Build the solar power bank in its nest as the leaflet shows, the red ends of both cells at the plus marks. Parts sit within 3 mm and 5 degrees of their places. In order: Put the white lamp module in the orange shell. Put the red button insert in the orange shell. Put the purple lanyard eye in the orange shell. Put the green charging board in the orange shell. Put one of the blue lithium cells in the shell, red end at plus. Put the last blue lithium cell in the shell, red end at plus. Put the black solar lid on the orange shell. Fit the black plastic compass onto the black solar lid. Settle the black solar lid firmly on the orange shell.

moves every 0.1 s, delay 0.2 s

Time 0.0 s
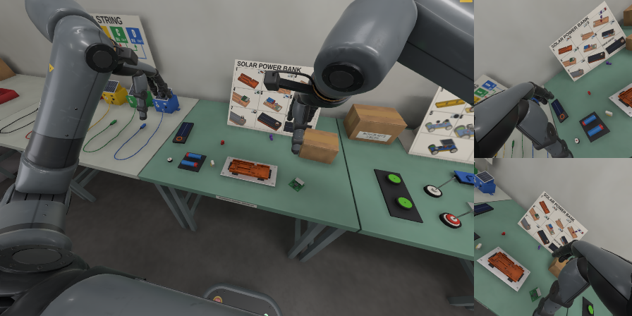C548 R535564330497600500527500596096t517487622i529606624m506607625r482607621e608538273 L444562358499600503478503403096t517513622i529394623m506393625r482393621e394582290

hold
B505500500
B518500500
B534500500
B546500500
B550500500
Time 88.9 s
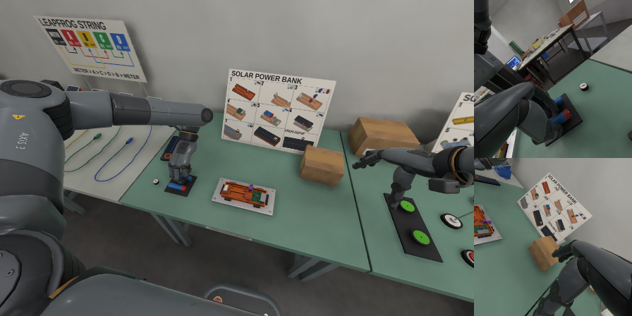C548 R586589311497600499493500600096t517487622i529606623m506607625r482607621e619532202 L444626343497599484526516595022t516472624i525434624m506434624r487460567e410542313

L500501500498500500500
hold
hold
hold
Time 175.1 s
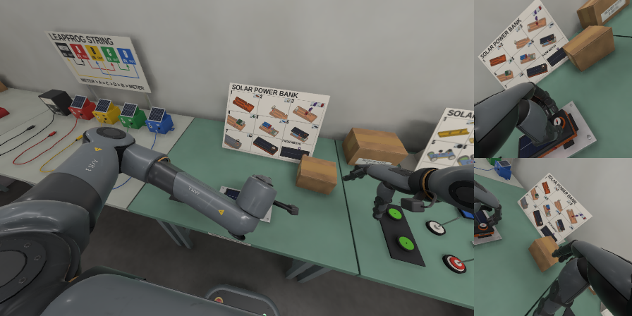C548 R586604311497600499493500600096t517487622i529606623m506607625r482607621e620531206 L522631322499600504477503403025t516474623i525433624m506433624r487460566e425569317

hold
L500500501497500500500
L500500502494500501500t501498500i500502500m500502500
Lt501495500i500504500m500504500
Lm500504500
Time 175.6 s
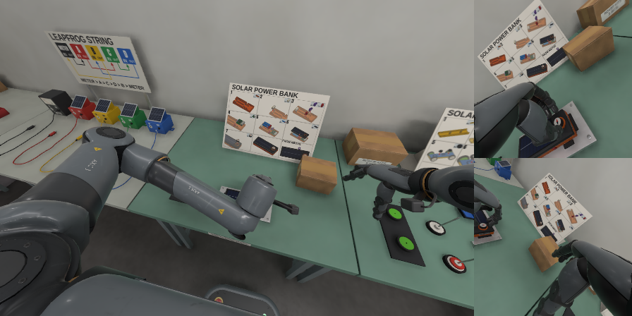C548 R586604311497600499493500600096t517487622i529606623m506607625r482607621e620531206 L522630322499600502477502403025t516474623i525433624m506433624r487460567e425568317

Lt500496500i500504500m500504500
Lt500497500i500504500m500504500
Lt500497500i500504500m500504500
Lt500497500i500505500m500504500
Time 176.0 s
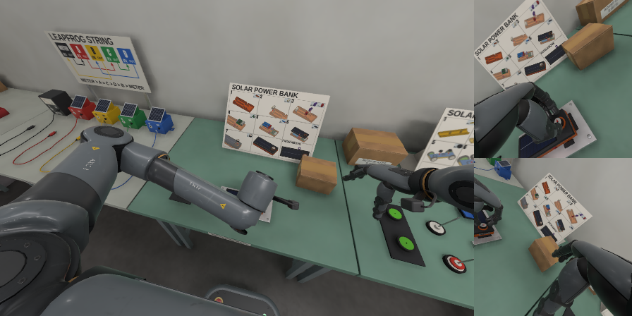C548 R586604311497600499493500600096t517487622i529606623m506607625r482607621e620531206 L522630322498600499477498403016t517469623i525437624m506437624r487460567e425568317

Lt500496500i500505500m500504500
Li500505500m500504500
Lt500496500i500505500m500505500
Lt500496500i500505500m500505500
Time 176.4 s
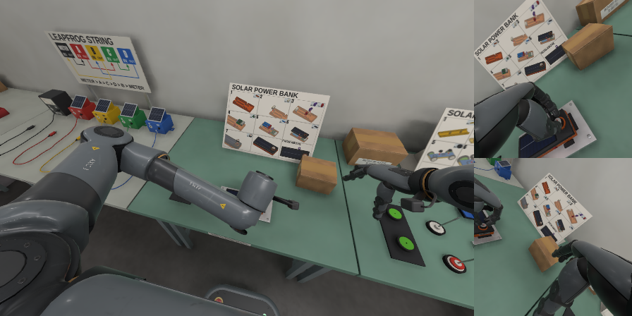C548 R586604311497600499493500600096t517487622i529606623m506607625r482607621e620531206 L522630322498600499477498403007t517466623i524442625m506442624r487460567e425568317

Lt500496500m500504500
Lt500496500m500503500
Lt500498499i500502499
Lt501489496i499507497m500505497r500500498
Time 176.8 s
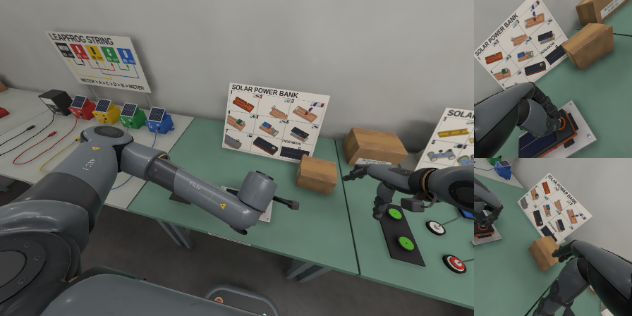C548 R586604311497600499493500600096t517487622i529606623m506607625r482607621e620531206 L522630322498600499477498403000t517461623i524448625m506447624r487460567e425568317

Lt502479491i499512495m500510494r500500497
Lt504472487i499515493m500513493r500500497
Lm500511494r500500497
L499502500r500500497
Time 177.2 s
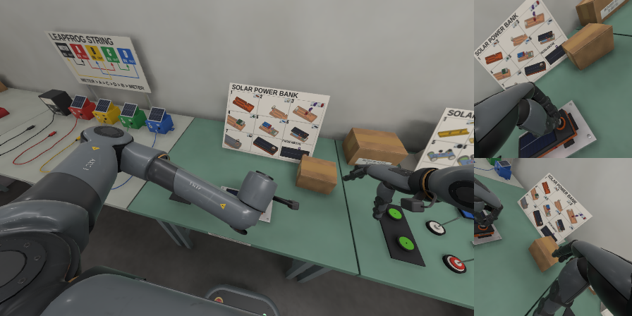C548 R586604311497600499493500600096t517487622i529606623m506607625r482607621e620531206 L522630322498600499477498403000t516457622i524449624m506452623r487460565e425568317

L499504499r500500497
L500506499r500500497
L500506500r500500497
L500506500
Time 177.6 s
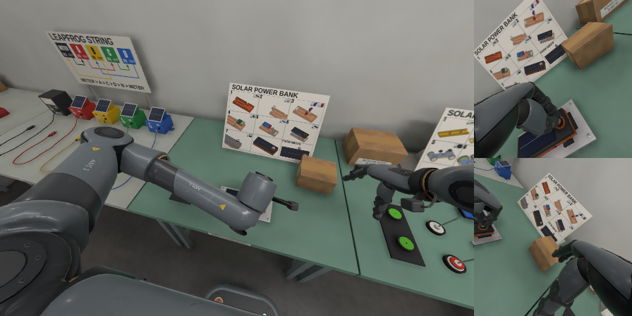C548 R586604311497600499493500600096t517487622i529606623m506607625r482607621e620531206 L522632322498600499477498403000t517456622i524449624m506452623r487460561e425568317

L499507499r500499498
hold
Lr500499499
Lr500499499
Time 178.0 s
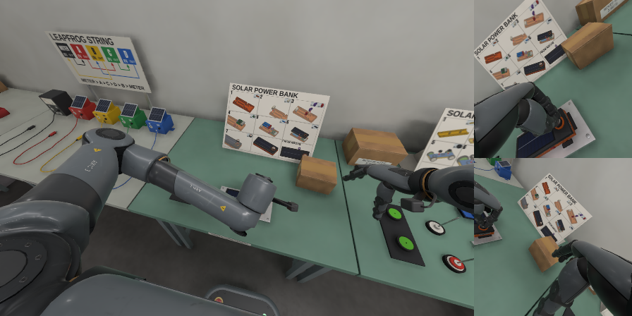C547 R586604311497600500493500600096t517487622i529606623m506607625r482607621e620531206 L522632322499600499477499403000t516457622i524449624m506452623r487460559e425569317

Lr500499499
L499506500r500499499
Lr500499499
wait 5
L499504499
L499502499
L499499499
L499496499t504476488
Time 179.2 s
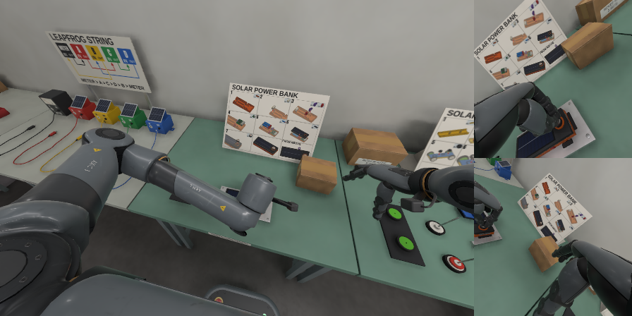C547 R586604311497600500493500600096t517487622i529606623m506607625r482607621e620531206 L522632322498600499477499403000t516457622i524449624m506452623r486457556e425569317

L498494500t503484492i499509496m500504497r500501502
L495494501t501495498i500502499m500498500r500501505
L491495502501501499500t500510501i501490501m500489501r500502509
L487497503t500506502i500496500m500493502r500502508
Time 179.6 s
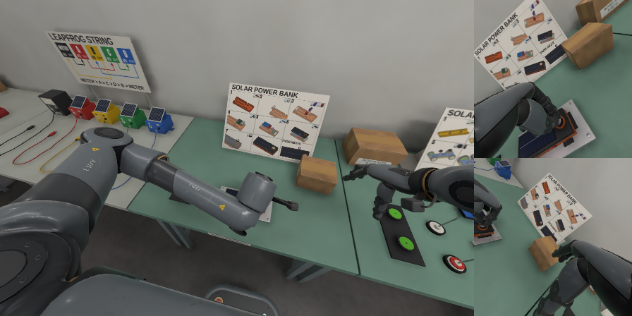C548 R586604311497600499493500600096t517487622i529606623m506607625r482607621e620531206 L522631322498600499477498403000t516456622i524448624m506452623r486458557e424568317

L483499504502501500500t500510502i501492500m500490502r500501505
L482500504502502500500t500504501i500498500m500496501r500500502
L483500504t500508500i501493500m500492500
L484501504501501500500t500501500i500499500m500499500e483492493
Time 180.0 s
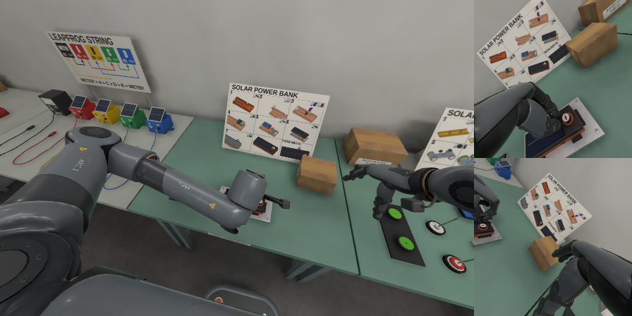C548 R586604311497600499493500600096t517487622i529606623m506607625r482607621e620531206 L516629323499600500476500403005t517464624i524442625m506443625r487460566e418567315

L486502503502501500500t500506500i501495500m500495500
L489502502t500510500i501491500m500491500
L493502501t500515500i501485500m500485500
L496501501t500517500i502483500m500483500
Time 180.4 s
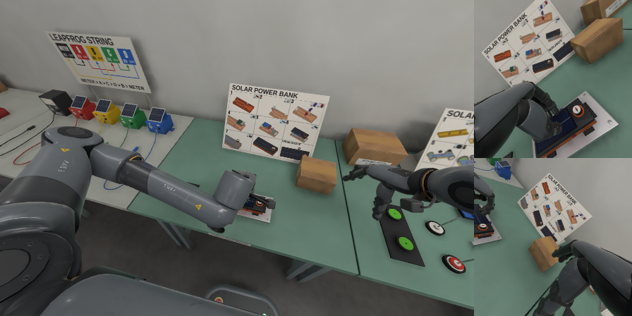C548 R586604311497600500493500600096t517487622i529606623m506607625r482607621e620531206 L509630325499600503474503403015t517469624i525437625m506438625r487460566e411564312

L499501500500501500500t500518500i502482500m500482500
L500500500t500516500i501485500m500484500
Li501490500
hold
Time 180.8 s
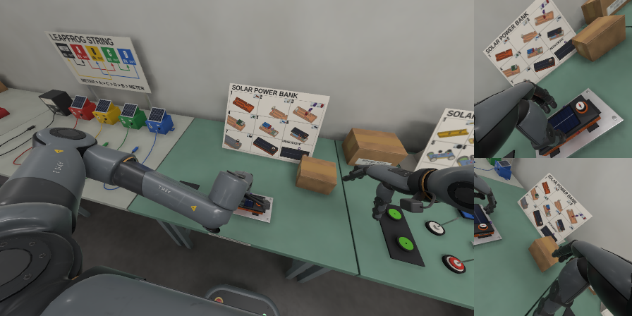C548 R586604311497600499493500600096t517487622i529606623m506607625r482607621e620531206 L507631325499600503473503404053t516488624i527418625m506418625r487460566e409564310

L500500500
L499502501
L497503501501500499500
L496504501
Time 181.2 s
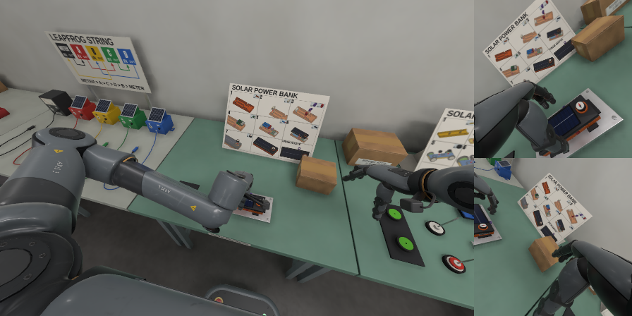C548 R586604311497600499493500600096t517487622i529606623m506607625r482607621e620531206 L507630325499600503473503404074t516498624i528408625m506408625r487460566e408564310

L496505502500499500500
L497505502
L498505501
L498505501
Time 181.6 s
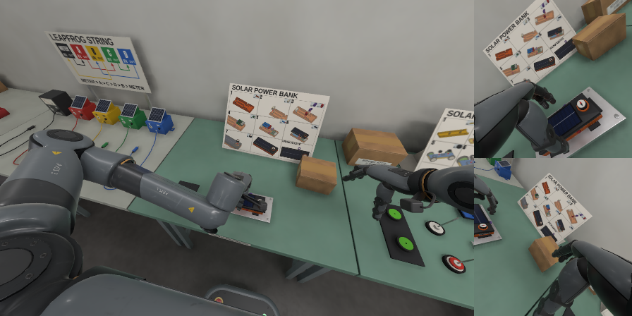C548 R586604311497600499493500600096t517487622i529606623m506607625r482607621e620531206 L506632325500600504473504404074t516498624i528408625m506408625r487460566e407564309

L498505501
L498505501
L499505501
L499506500
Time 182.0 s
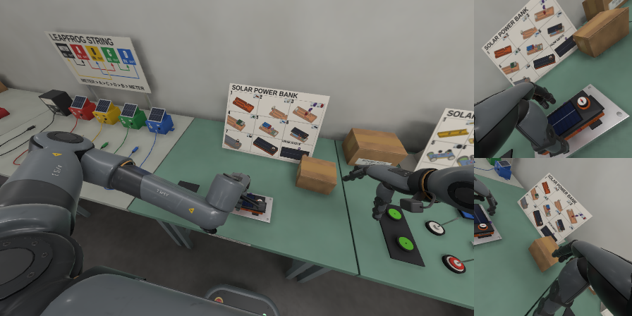C548 R586604311497600499493500600096t517487622i529606623m506607625r482607621e620531206 L505634326499600504474503404074t516498624i528408625m506408625r487460566e407565309

L500506500
L500505500
L500504500
L500503500
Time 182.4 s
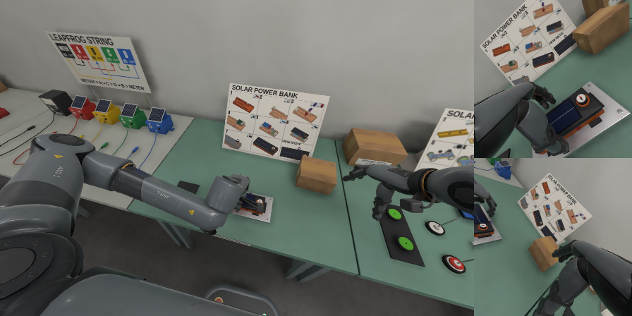C548 R586604311497600499493500600096t517487622i529606623m506607625r482607621e620531206 L505637326500600504474503404074t516498624i528408625m506408625r487460566e407567309

L500502500
hold
hold
Lt500501500m500501500
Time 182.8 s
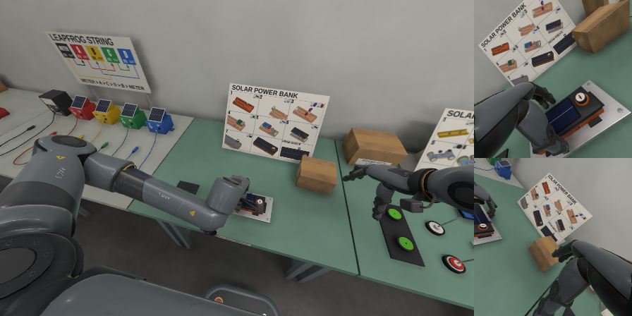C548 R586604311497600499493500600096t517487622i529606623m506607625r482607621e620531206 L505638326500600504474504404074t516498624i528408625m506408625r487460566e407567309

Lt500497500i500504500m500505500
hold
Li500504500m500505500
Lt500498500i500504500m500505500
Lt500498500i500504500m500505500
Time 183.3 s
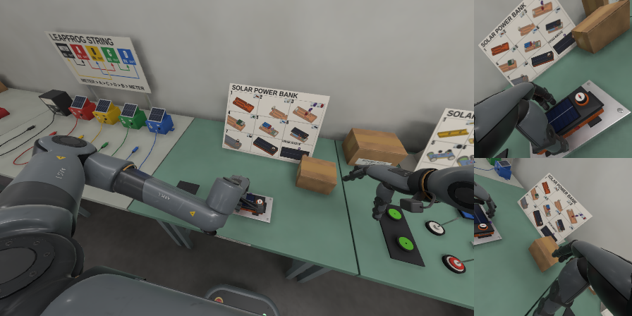C548 R586604311497600499493500600096t517487622i529606623m506607625r482607621e620531206 L505638326500600504474504404069t516497624i527411625m506411625r487460566e407567308

Lt500498500i500504500m500505500
Lt500498500i500504500m500505500
Lt500497500i500504500m500505500
Li500504500m500501500
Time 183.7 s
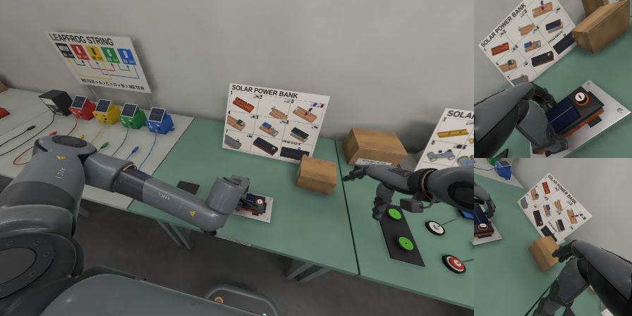C548 R586604311497600499493500600096t517487622i529606623m506607625r482607621e620531206 L505638326500600504474504404062t517495624i527416625m506417625r487460566e407567308

Lt500497500i500505500
Lt500497500i500505500
Lt500500499i500501500m500502500
Lt501495500i500503500m500505499r500500499
Lt501489499i500505499m500507498r500500497
Lt501487500i500506499m500507498
Lt501486499i499508499m500509498r500500497
Lr500500497
